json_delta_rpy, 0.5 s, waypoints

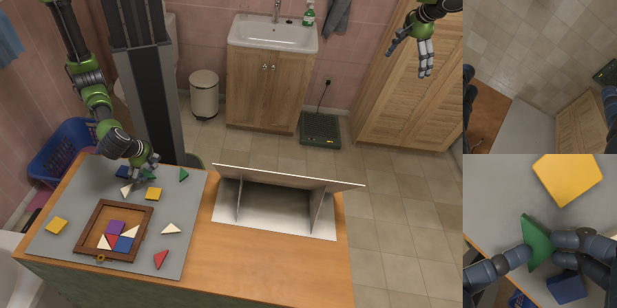R 417 -107 43, 1 -1 -100, 52 -85 1, 17, tips 0 -17 128, 12 18 131, -12 18 131. L 546 752 415, 10 11 -99, -99 0 -10, 126, tips 0 75 145, 12 -74 147, -12 -74 147. Base. Camera 1108 -77 897, -60 26 -75, 36 93 3

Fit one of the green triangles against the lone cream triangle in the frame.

{"right": {"position": {"x": 51.3, "y": -28.7, "z": 17.0}, "rotation": {"roll": 0.4, "pitch": 0.1, "yaw": -32.3}, "grip": 0.02, "thumb": {"thumb_x": 0.0, "thumb_y": 11.1, "thumb_z": -6.7}, "index": {"index_x": 0.0, "index_y": -10.5, "index_z": -5.0}, "middle": {"middle_x": 0.0, "middle_y": -10.5, "middle_z": -4.9}}, "left": {"position": {"x": 0.2, "y": 0.0, "z": -0.1}}, "base": {"forward": 0.1, "left": 0.0, "turn_left": 0.0}}
